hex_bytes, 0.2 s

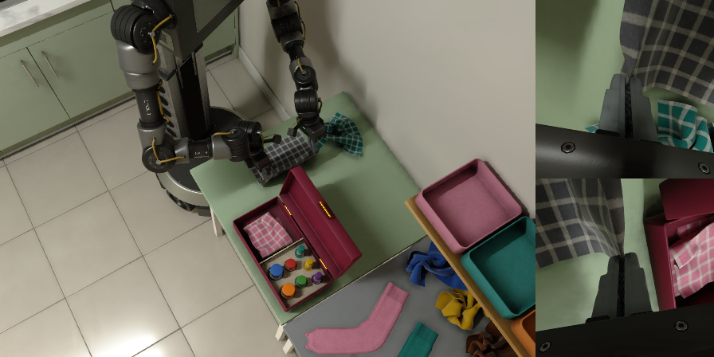R 43 1650 740, 27 91 -31, 47 -41 -78, 3. L 222 1649 848, 22 91 -35, -47 41 78, 3. Base. Camera 1753, 3 91 40, 100 -3 0

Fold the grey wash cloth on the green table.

80A7CD7F9800800800FCF7F78327F9800800800FC1800800800
